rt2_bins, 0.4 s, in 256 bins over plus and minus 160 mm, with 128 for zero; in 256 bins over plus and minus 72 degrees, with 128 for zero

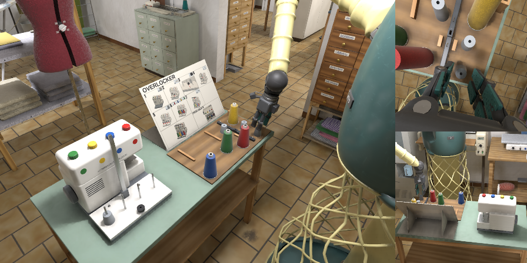R 430 -331 80, 16 -8 -98, -42 -91 0, 43. Camera 402 705 794, 24 -76 -61, -95 -30 0

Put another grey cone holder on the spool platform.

0 128 128 106 128 129 127 158
